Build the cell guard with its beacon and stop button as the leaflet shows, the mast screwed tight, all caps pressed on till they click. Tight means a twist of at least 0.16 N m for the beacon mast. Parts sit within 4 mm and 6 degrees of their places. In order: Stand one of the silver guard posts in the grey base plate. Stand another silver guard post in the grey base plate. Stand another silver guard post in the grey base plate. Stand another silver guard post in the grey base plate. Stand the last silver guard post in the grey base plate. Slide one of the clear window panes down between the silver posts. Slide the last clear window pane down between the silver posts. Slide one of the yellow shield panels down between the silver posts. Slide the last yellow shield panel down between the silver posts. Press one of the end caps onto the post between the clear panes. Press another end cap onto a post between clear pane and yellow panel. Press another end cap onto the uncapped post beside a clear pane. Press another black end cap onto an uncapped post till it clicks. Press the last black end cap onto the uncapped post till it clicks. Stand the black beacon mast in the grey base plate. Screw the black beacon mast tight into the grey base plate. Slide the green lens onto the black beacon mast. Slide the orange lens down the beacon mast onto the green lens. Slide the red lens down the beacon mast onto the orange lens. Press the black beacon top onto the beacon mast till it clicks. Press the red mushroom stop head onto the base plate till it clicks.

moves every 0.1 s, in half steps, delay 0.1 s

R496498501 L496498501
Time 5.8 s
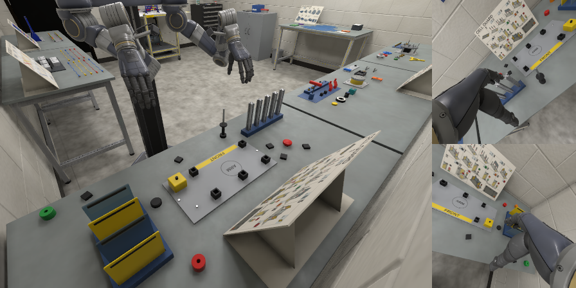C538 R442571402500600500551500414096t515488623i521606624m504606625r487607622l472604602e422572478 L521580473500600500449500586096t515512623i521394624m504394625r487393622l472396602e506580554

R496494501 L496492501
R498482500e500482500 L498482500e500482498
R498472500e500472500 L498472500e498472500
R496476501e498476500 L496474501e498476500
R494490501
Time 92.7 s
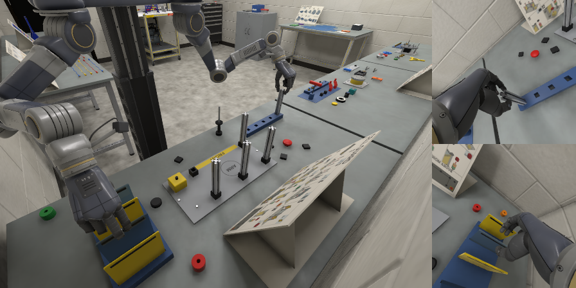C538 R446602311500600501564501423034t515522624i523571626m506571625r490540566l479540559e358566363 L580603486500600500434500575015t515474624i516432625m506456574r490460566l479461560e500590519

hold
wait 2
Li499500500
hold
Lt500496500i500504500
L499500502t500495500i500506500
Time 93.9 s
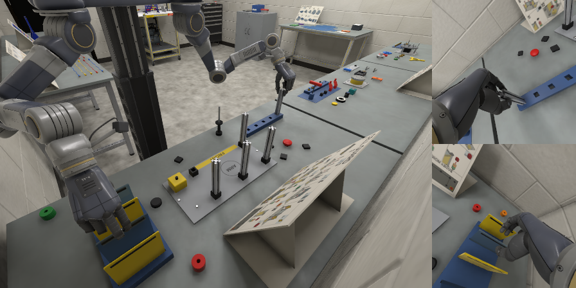C538 R445602311500600500564500424034t515522624i523571626m506571625r490540566l479540559e358566363 L580605486500600500434500575008t515470624i516438626m506457574r490460566l479461560e499591518

Lt501485495i502516494m500500498r500500499l500500499
Lt503471488i505529486m500500497r500500497l500500497
Lt505461480i508536479m500500497l501500497
L499496502t505463481m500500497r500500497
L497484503i507537479m500500497r500500497l501499497
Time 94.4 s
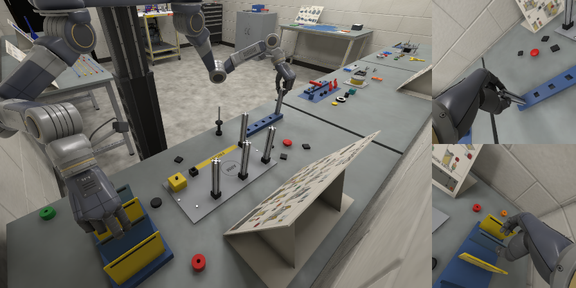C538 R446602311500600500564501424034t515522624i523571626m506571625r490540566l479540559e358566363 L580605486500600500434500575004t516467624i516440625m506457571r490460563l479461557e499591518

L498470500i508537479m500500497
L498464500m500500497r500500497l500500498
L494462499m500500497r500500497l500500498
L484460492
L469458483t504464482m500500497r500499498l500499498
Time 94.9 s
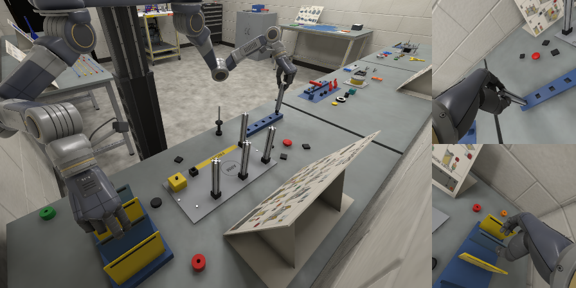C538 R446602311500600500564500424034t515522624i523571626m506571625r490540566l479540559e358566363 L579597486500600500434500575004t516467623i516440625m507456567r490460559l479460553e502589520

L447458469500508500500
L426462458500518500500
L411468447499526502500m500499498r499499499l500499499e489508496
L401472439499532502500e490508494
L398476434500538502500e495510489
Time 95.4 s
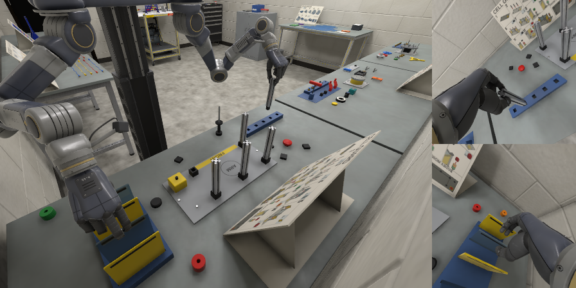C538 R445602311500600500564501424034t515522624i523571626m506571625r490540566l479540559e358566363 L561587474500600500446500584004t515467623i516440625m507456563r490459557l478459551e501590519

L397482430500540502500t505464482r500499499e498510484
L399486430499542502500e502508481
L402488427499546502500e511498493
L405488422498546500500e523484509
L407490420498548500500e541468523
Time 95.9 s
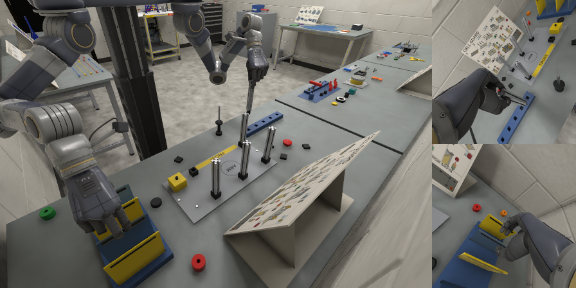C538 R445602311500600500564501424034t515522624i523571626m506571625r490540566l479540559e358566363 L534583455500600500483500599005t515467623i516440625m507455563r490458556l478458551e501591516

L408494415499548502500e556462511
L411498412499548502500e562470477
L416498409499548502500e565478445
L420500406499548502500e567478426
L423502401498546500500e563476413
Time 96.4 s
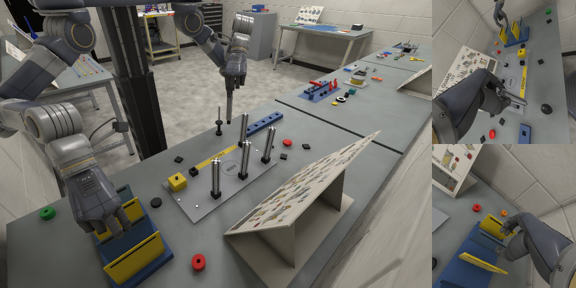C538 R445602311500600500564500423034t515522624i523571626m506571625r490540566l479540559e358566363 L510582431500600501528499596005t515467623i516440625m507455563r490458556l478458551e516583513

L426504398496544501500e555474403
L430506397496542501500
L433508399498540500500
L437512400498534500500e508484387
L442516405497530503500e496488398
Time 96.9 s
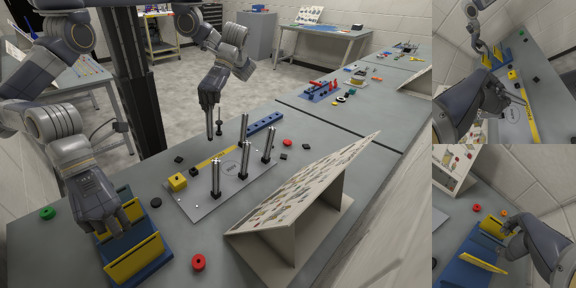C538 R445602311500600500564501423034t515522624i523571626m506571625r490540566l479540559e358566363 L491584403500600501563500577005t515467623i516440625m507455563r490458556l478458551e529575485

L451520415496526501500
L458522430498518500500
L468526444498510500500
L478528458
L486526477
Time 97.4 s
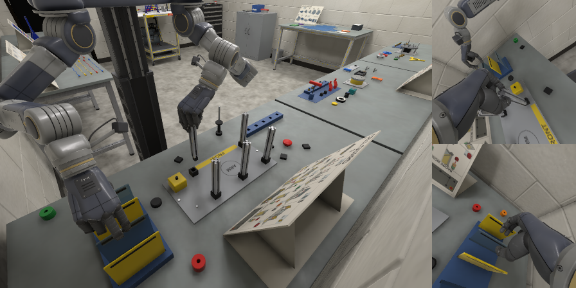C538 R445602311500600501564501423034t515522624i523571626m506571625r490540566l479540559e358566363 L479590383499600500576500565004t515467623i516440625m507455563r490458556l478458551e527572463

L494522491498500500500
L500512500
L500504502
hold
hold
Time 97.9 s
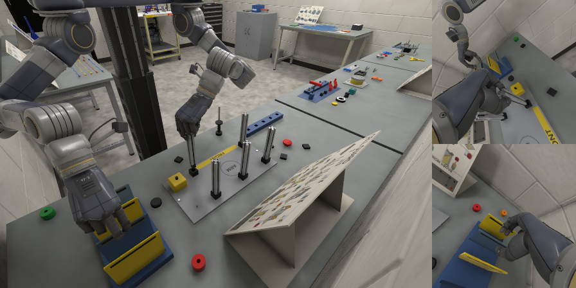C538 R445602311500600501564500424034t515522624i523571626m506571625r490540566l479540559e358566363 L478594381499600499576501565004t515467623i516440625m507455563r490458556l478458551e525574462

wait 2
L501498504
L501498506
hold
L501498504
hold
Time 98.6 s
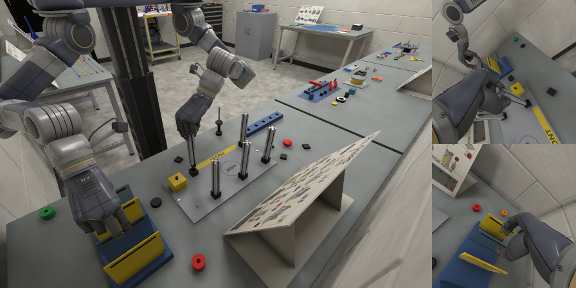C538 R445602311500600501564500424034t515522624i523571626m506571625r490540566l479540559e358566363 L478594381499600499576501565004t515467623i516440625m507455563r490458556l478458551e525574462

hold
L500500502
L501506504499498502500
L501510504
L501510504499498502500
L500510502
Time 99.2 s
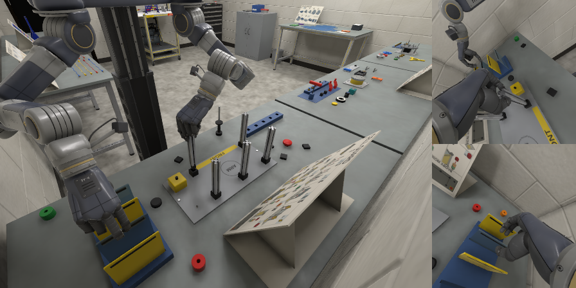C538 R445602311500600501564500424034t515522624i523571626m506571625r490540566l479540559e358566363 L479596381498600499575502566004t515467623i516440625m507455563r490458556l478458551e525575463

L499510502
L499510502
L501510504
L501510504
L500508502
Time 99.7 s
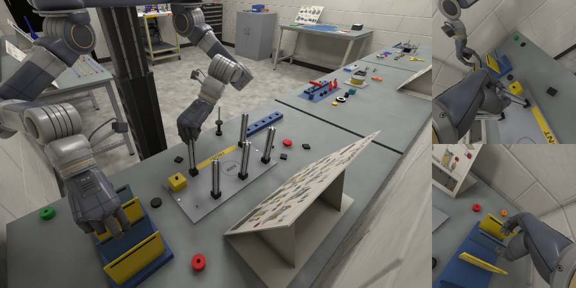C538 R445602311500600501564500424034t515522624i523571626m506571625r490540566l479540559e358566363 L479599381497600499575503566004t515467623i516440625m507455563r490458556l478458551e524577465

L500508502
L499510502
L499510504
L501510504e503498503
L500508502
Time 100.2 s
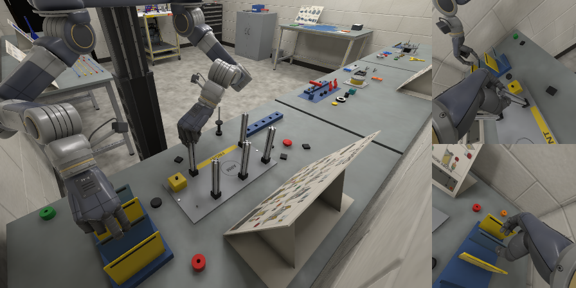C538 R445602311500600501564500424034t515522624i523571626m506571625r490540566l479540559e358566363 L478602381497600499575503566004t515467623i516440625m507455563r490458556l478458551e523579466

L500506502
hold
hold
R500516502t500504500i500495500m500495500
R502534501
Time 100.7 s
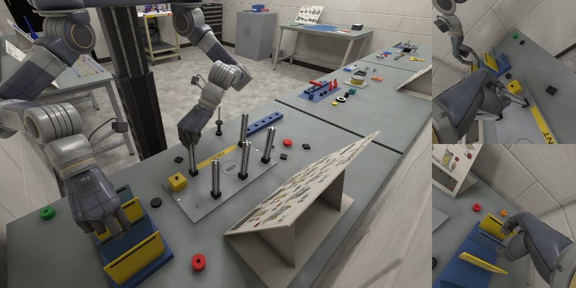C538 R445603311500600500564500424034t515523624i523571626m506571625r490540566l479540559e358566363 L478603381497600498575503566004t515467623i516440625m507455563r490458556l478458551e523579466

R500544502t500504500i500494500m500495500
R500546502t500504500i500496500m500496500
R500538502
R499530502t500499500m500499500
R499516504t501506499i500495499m500496499r500500499
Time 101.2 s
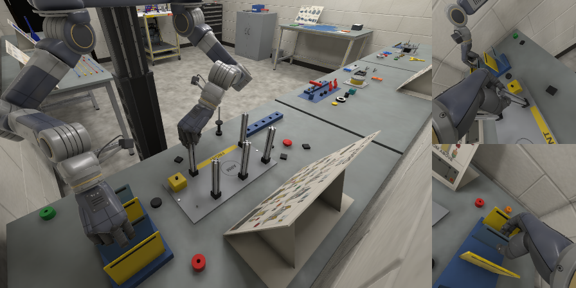C538 R446614311500600501564501424020t515529624i523564626m506564625r490540566l479540559e359572366 L478603381497600498575503566004t515467623i516440625m507455563r490458556l478458551e523579466

Rt500502500i500499500m500499500r500499500
R500498502t500506499i500497499m500497499r500500499
Rt499499500i500502500m500502500r500500501
hold
Rt500498501
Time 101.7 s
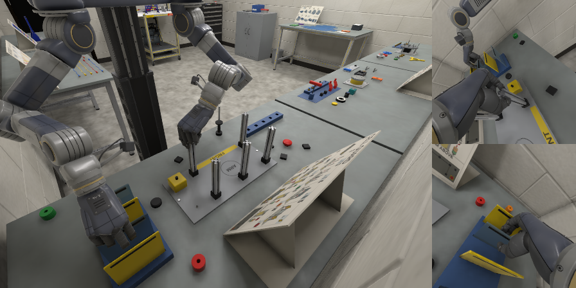C538 R445616311500600501564501424015t515532624i523562625m506562625r490540566l479540559e359573367 L478603381497600498575503566004t515467623i516440625m507455563r490458556l478458551e523579466

Rt500502501i500497501m500496501 Lt504473489i506529486
R500498502t500504500i500496500m500496500 L501504504t502490497i502511497
R500500502t500505500i500495500m500495500 Lt500501500i500499500
Rt500505500i500494500m500494500 Lt500502500i500498500
L500504502t500503500i500497500
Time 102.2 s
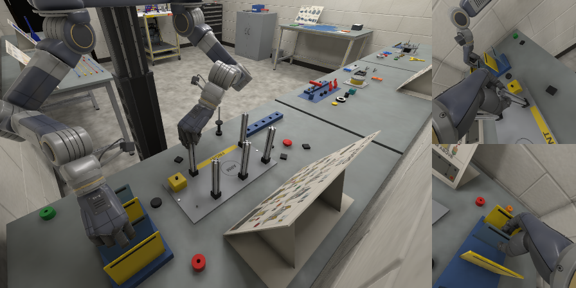C538 R446616311500600501564500424009t515535624i523558626m506559625r490540567l479540559e359573367 L479603381497600498575503566007t515469624i516438626m507455563r490458556l478458551e523579466

Rt500504500i500494500m500495500 Lt500503500i500497500
R500498502t500504500i500495500m500495500 L499496502t500508500i500491499m500501505r500500503l500500503
Rt500503499i500497499m500498499r500500499 L499476502i500493500m500501504r500501504l500501503
R500496502t501510496i499495497m500496497r500500498l500500499 L501452504m500502507r500502507l501502506
R500484502t502516493i498493496m500494495r500500497l500500497e498488492 L513436513500496498500t500501500m500500506l500501503
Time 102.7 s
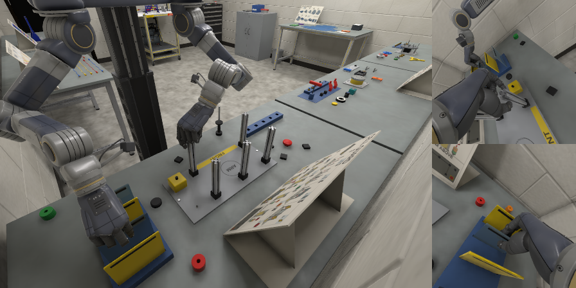C538 R446616311500600501564500424001t515537625i524552626m506553626r490540566l479540559e359573367 L479600381497600499575503566019t515477624i516429625m507456567r490459560l478459554e523578465

R500470502t502518493i498493496m500494496r500500497e497482488 L530428524500490498500m500500506r500501505l500500503
R499462504i498492497m499493497r500500497l501500498e497482488 L561442541500480500500i499500500r500500502l500500502
R501458506m499492497r500500497l501501498e499484488 L590462559500472502500r500500502
R504448507498498500500i498491496r500500497l501501498e500480484 L603476568500466500500
R511438512r500500497l500500498e505474478 L605486569502464500500l501500501
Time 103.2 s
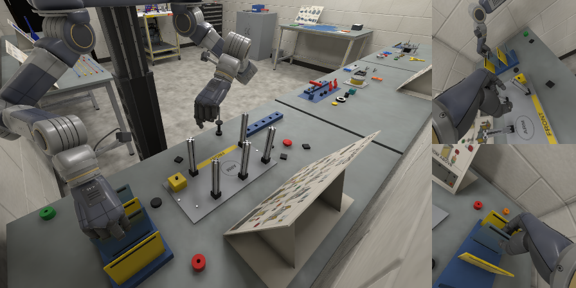C538 R446607311500600500564500424000t515539624i524553626m506553625r490540561l479540555e358569364 L495586391498600498562503578020t515477624i515428626m507457574r490460566l478460558e529574473

R522424522r500500497l500500498e514468472 L607496567502460500500
R537414534e525462465 L606502565502458500500l500501501
R553412549500500498500r500501498l500501498e540458460 L605506567502456500500
R566414560e555456456 L605510567502456500500
R576422568498500499500e572454456 L605514567502456500500
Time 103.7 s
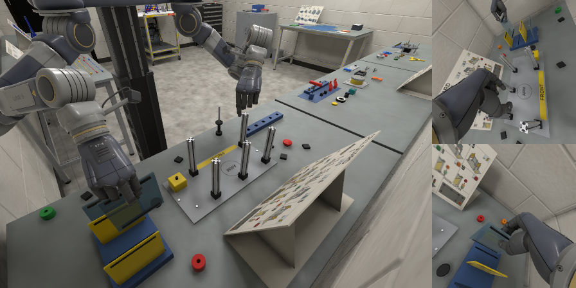C538 R456586320501600499565499424000t515539624i524553625m507553625r490540558l479541552e363560357 L524586409499600498526502596020t515477624i515428626m507457574r490460566l478461560e526579495

R583430573t502516494m499492496r499501499l500501499e583454460 L607516567501456498500
R586440576e595456467 L604522566501456498500
R589446579500500498500e603458475 L600526565502458500500
R589454579498500499500r500502499e610460486 L595532562502462500500
R589462581498500499500e610462496 L590536557501468498500
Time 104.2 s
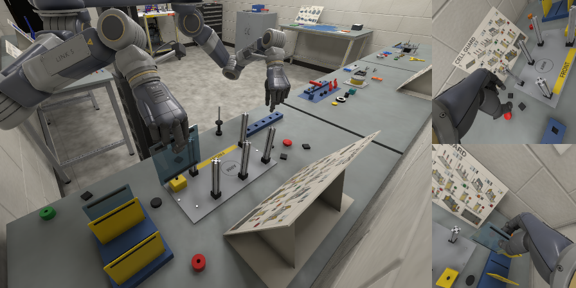C538 R480568340502600498565497424000t515539624i524553625m507553625r490542557l478542551e386548347 L553592427499600499485501599020t515477624i515428626m507457574r490460566l478461560e519582508

R589470581e611466508 L578538549501472498500
R587480578e609472519 L561542541501478498500
R578492570498500499500e594480525 L544542529501484498500
R566502560e576490527 L529540520500488500500
R550514546e555500524 L515534511
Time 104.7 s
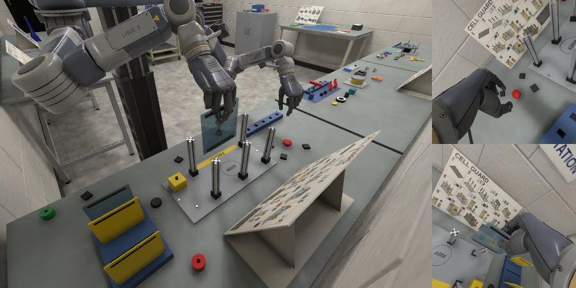C538 R504563361502600496565495424000t515539624i524553625m507553625r490543556l478542551e416539349 L571604438500600500464500593020t515477624i515428626m507457574r490460566l478461560e514585512

R535524533e535510518 L503526505500498498500
R519526518e519512512 L499512502
R506522509e505512505 L498502500
R499514502e498510500
R496506501500500498500e498502499
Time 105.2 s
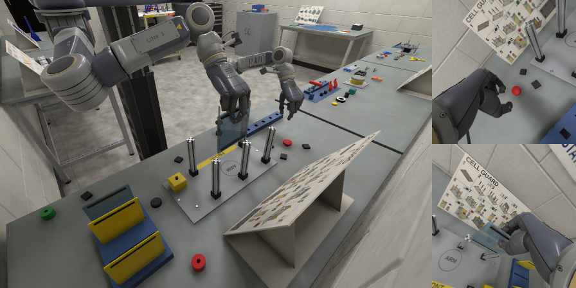C538 R512569367503600496565495424000t515539624i524553625m507553625r490543556l478542551e425541354 L573609439500600500463501593020t515477624i515428626m507457574r490460566l478461560e512586512

Re498500499
hold
Rt503516495
hold
hold
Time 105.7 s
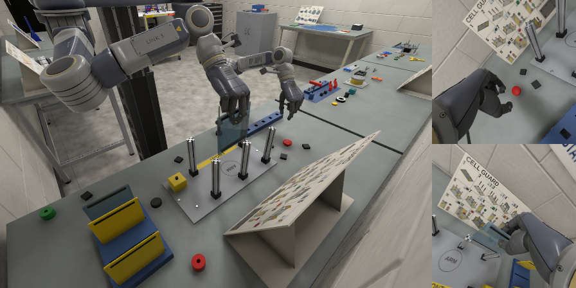C538 R512570367503600496565495424000t515539624i524553625m507553625r490543556l478542551e425541354 L573609439501600500463501593020t515477624i515428626m507457574r490460566l478461560e512587512

hold
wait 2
R496498499 L496498499
R493498498 L495496497
hold
hold
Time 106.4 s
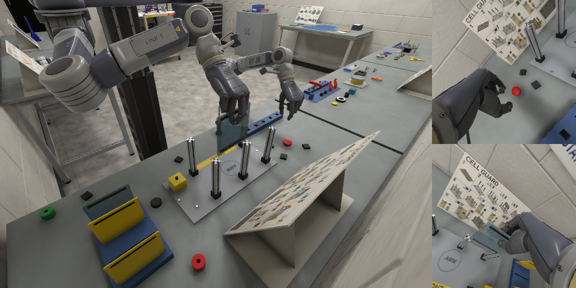C538 R511570367503600496565495424000t516539624i524553625m507553625r490543556l478542551e425541354 L573609439500600500463501593020t515477624i515428626m507457574r490460566l478461560e512587511

L496498501
hold
R498500500498500500500
R500504500495498503500
R500508500493498504500
R498510500
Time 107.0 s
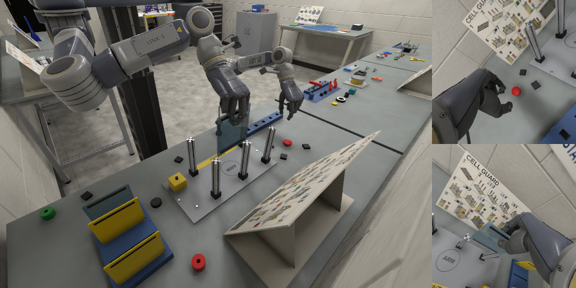C538 R511571367502600493566494425000t516539624i524553625m507553625r490543556l478542551e425541354 L573609439501600500463501593020t515477624i515428626m507457574r490460566l478461560e512587511

R496510501
R496510501
R496510501
R498510500
R498508500
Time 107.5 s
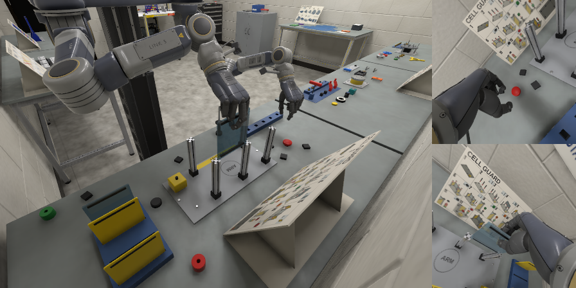C538 R511574367501600492566493425000t516539624i524553625m507553625r490543556l478542551e425542354 L573609439501600500463501593020t515477624i515428626m507457574r490460566l478461560e512587511

hold
hold
hold
R496520501
R496546501
R496564499e493528504
